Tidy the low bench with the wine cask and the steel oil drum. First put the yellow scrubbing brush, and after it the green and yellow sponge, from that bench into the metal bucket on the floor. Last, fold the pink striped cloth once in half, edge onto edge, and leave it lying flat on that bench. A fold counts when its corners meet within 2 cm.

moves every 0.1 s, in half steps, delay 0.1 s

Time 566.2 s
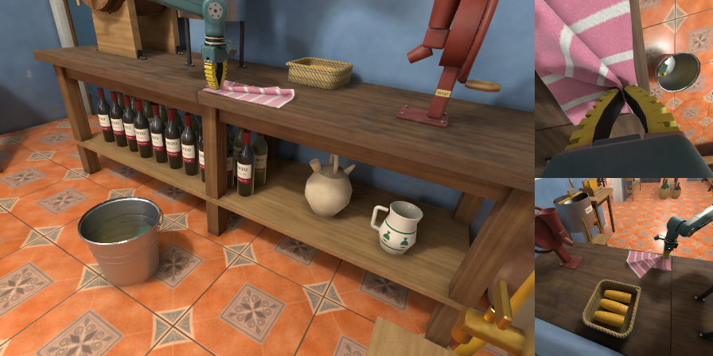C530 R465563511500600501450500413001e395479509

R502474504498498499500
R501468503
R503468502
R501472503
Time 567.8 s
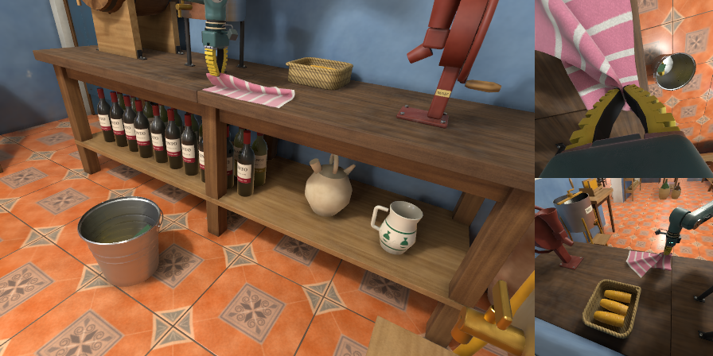C530 R466552512500600500451500413001e393477506

R497474493502500501500
R494470487504500500500
R490482482508500495500
R486500477510500495500
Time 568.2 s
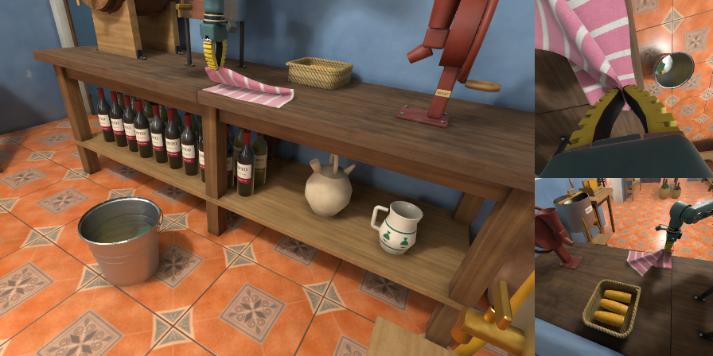C530 R465547510501600502451503413001e391476510

R488516478510500495500
R493528481509500494500
R489536484508500495500
R491536487509500496500
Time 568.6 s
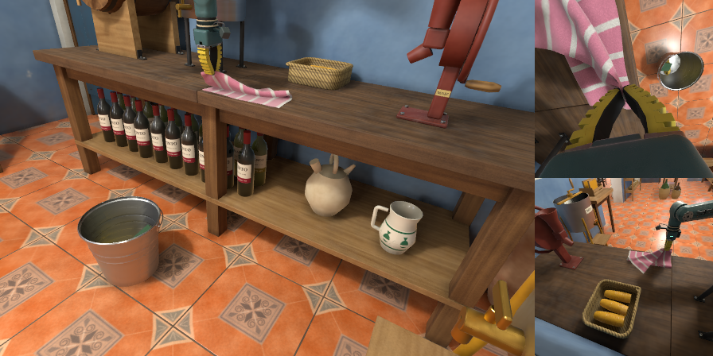C530 R462551506506599510452512413001e391476528

R496528491507500497500
R497520493504502498500
R495512497
R498504499500500500500
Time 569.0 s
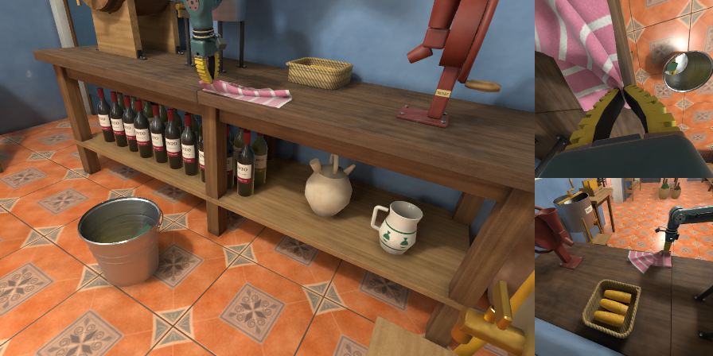C530 R461557504508599515451517414001e397479537

hold
hold
hold
hold
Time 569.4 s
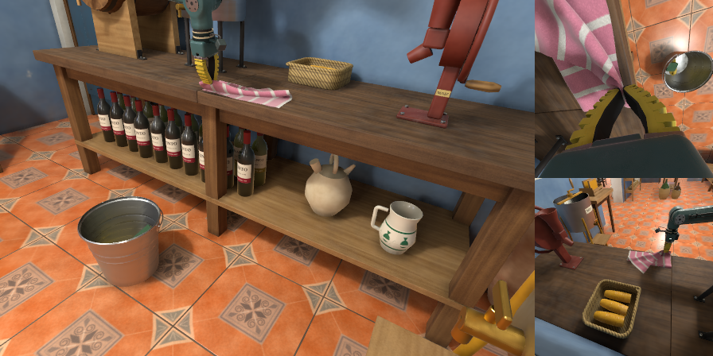C530 R461557504508599515451517414001e398479538

hold
hold
hold
hold
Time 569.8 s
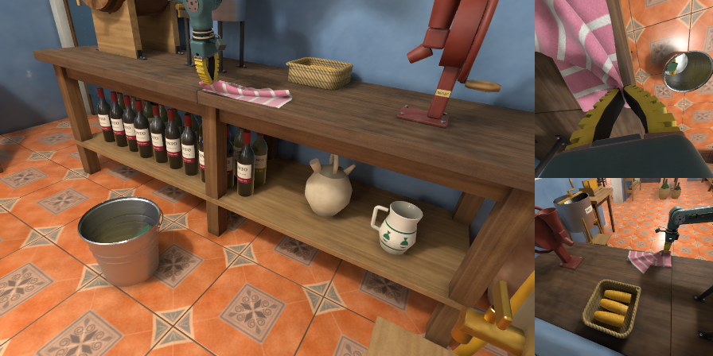C530 R461557504508599515451517414001e398479538

hold
hold
hold
hold
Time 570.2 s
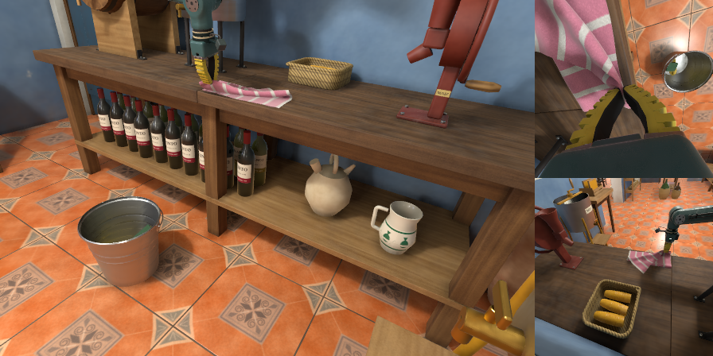C530 R461557504508599515451517414001e398479538

hold
hold
hold
hold
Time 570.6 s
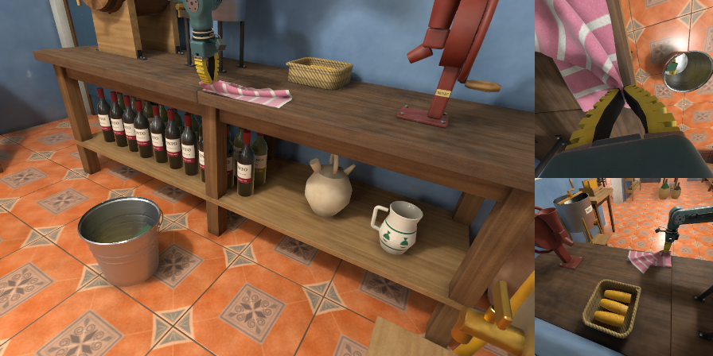C530 R461557504508599515451517414001e398479538

hold
hold
hold
hold
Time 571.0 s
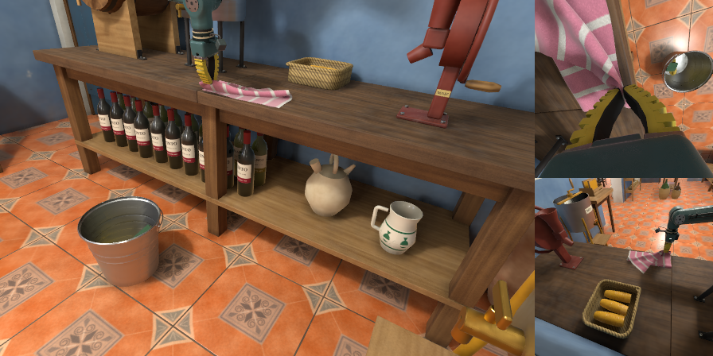C530 R461557504508599515451517414001e398479538

hold
hold
hold
R500504500
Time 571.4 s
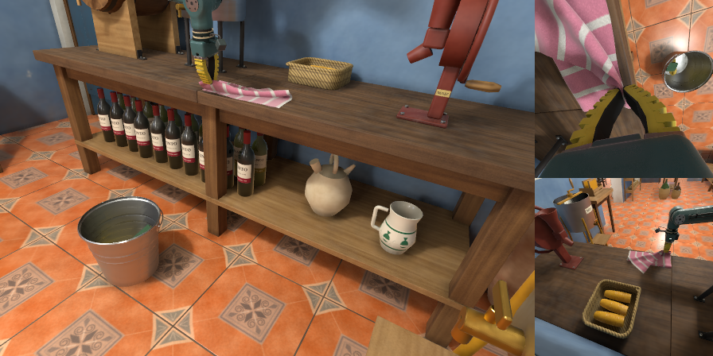C530 R461557504508599515451517414001e398479538

R500510500497500501500
R500514500496500502500
R498516499494500501500
R500518500494500501500
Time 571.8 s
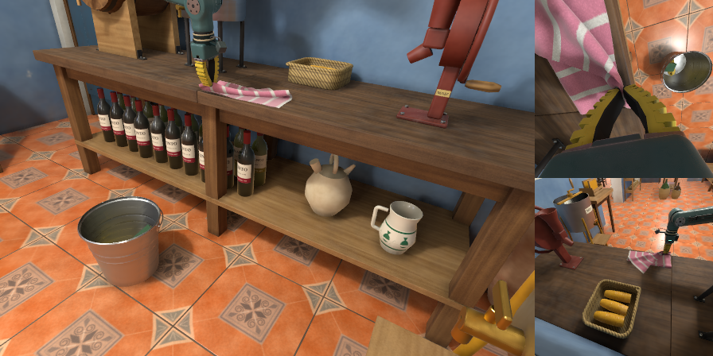C530 R461559504507599513451515414001e397479536

R498518499493500503500
R501514498
R500508500497500501512
hold
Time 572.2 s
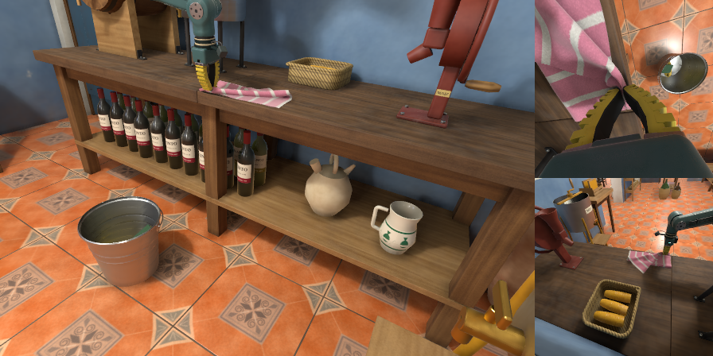C530 R461562504506599510451511413001e396480532

hold
R500500500500500500500
R500500500500500500513
hold
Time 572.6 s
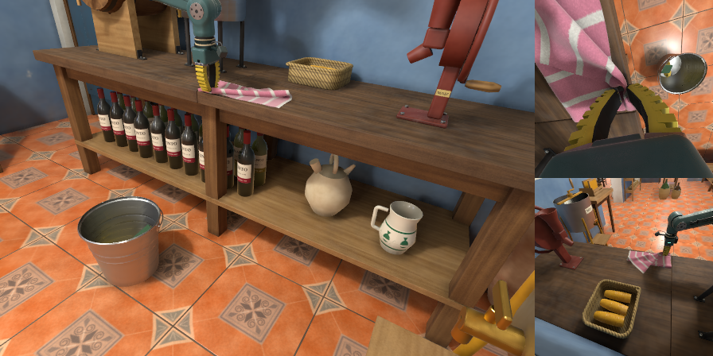C530 R461563504505599509451510413017e395480532

hold
hold
hold
R500496500499500502500
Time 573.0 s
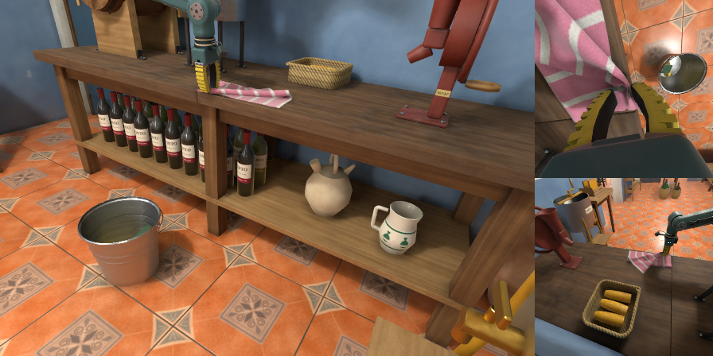C530 R461563504505599509451510413027e395480532

R502490501
R502482501497500501503
R502474504496500502500
R506462506493500503500
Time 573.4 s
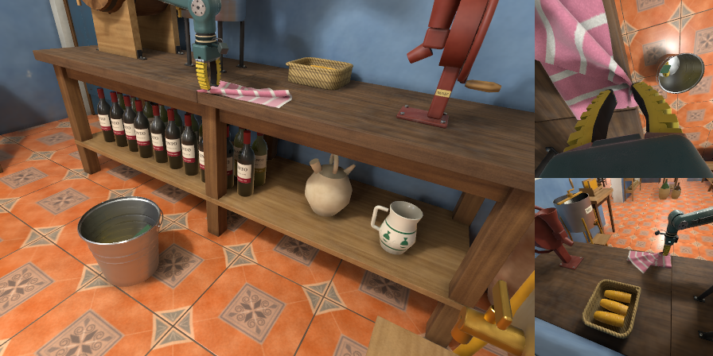C530 R461560504504600507451508413031e394479530

R512454507492500505500
R514454508492500505500
R515460507495500504500
R511470505496500502500
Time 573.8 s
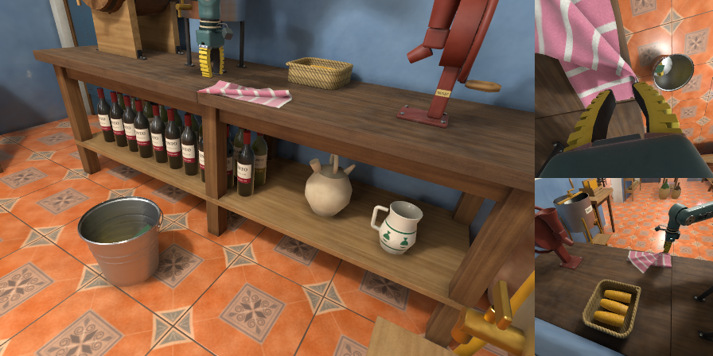C530 R464550505501600502451502413031e391477520

R508480505496500502500
R503490502
hold
hold
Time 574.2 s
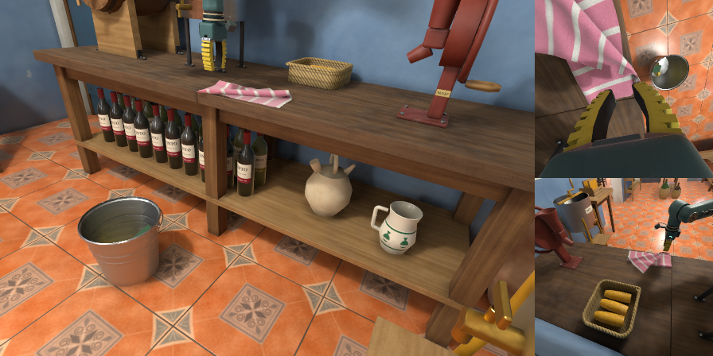C530 R465546506500600499451499413031e392477516

R510498506500492500500
R525496513502482501500
R545494519502470501500
R561496526500458500500
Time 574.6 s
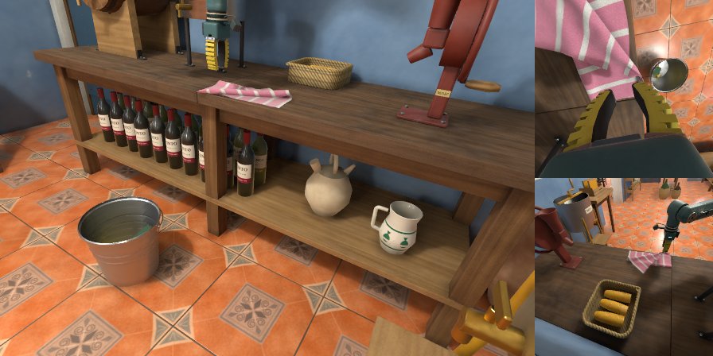C530 R469546508500600500459500409031e394478515

R576498533500448500500
R587500538502444501503
R592504541502442501500
R594508542501444498500
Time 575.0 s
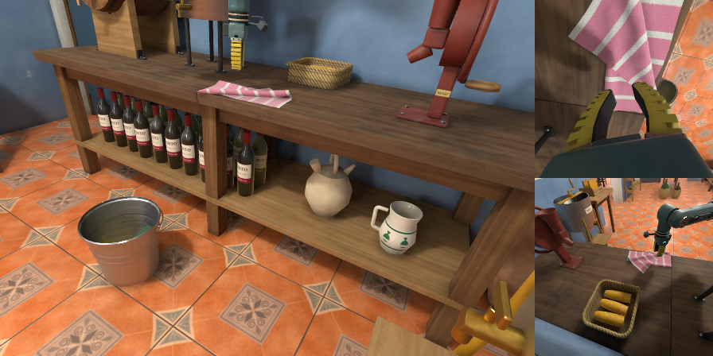C530 R483546514500600500492500400031e408485513

R592510541501444498500
R591508540500444500500
R582506535500450500500
R568506531501458498500
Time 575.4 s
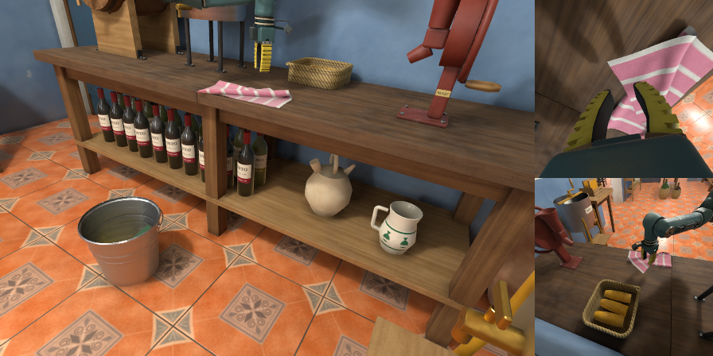C530 R506548524499600500539500408036e429491517

R547504522501470498500
R531502515500482500500
R516502505500492500500
Re500508500
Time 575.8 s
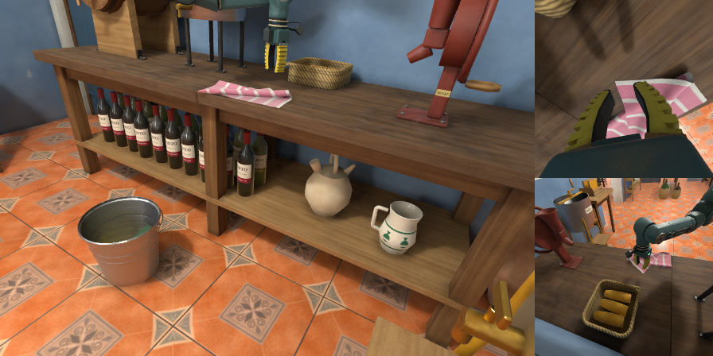C530 R515549528499600500556501417036e441492521

hold
hold
R497506498
R493512496
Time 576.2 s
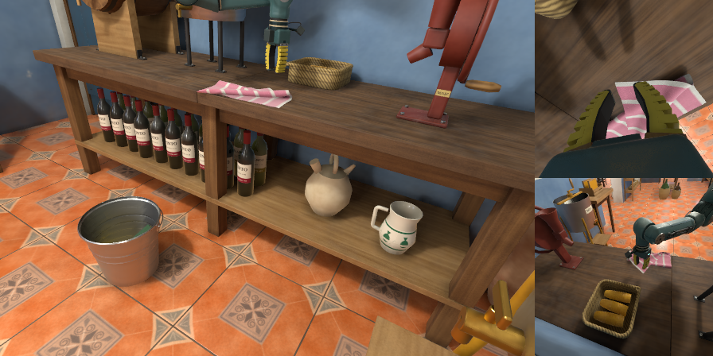C530 R516549528500600500556501417036e441492521

R487524490498498499500
R484532488
R481538486501498498500
R482540487501498498500
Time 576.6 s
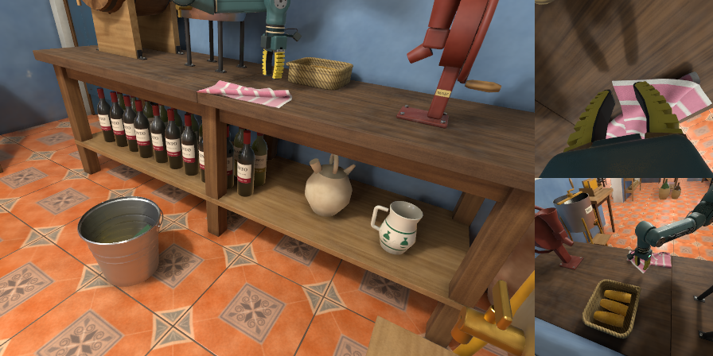C530 R513553526500600500557500418036e439493520

R487538490
R490534494
R497526498
R498520499
